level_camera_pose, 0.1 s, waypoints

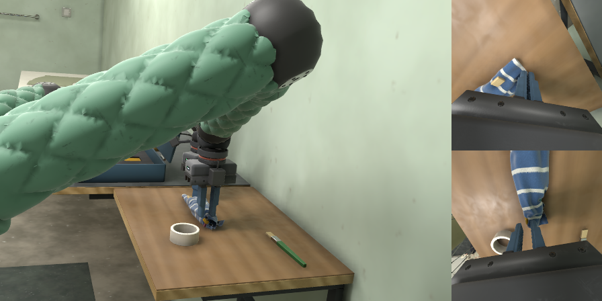R 1 431 1126, 0 100 0, 91 0 42, 17. L -27 461 1325, -1 100 0, 58 0 81, 3. Camera 476, 3 24 97, 99 -11 0
R500608531500600500591500542017 L493615581499600500558500581003

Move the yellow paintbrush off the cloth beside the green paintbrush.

R498608531500600500591500542017 L493616581500600500559500581006
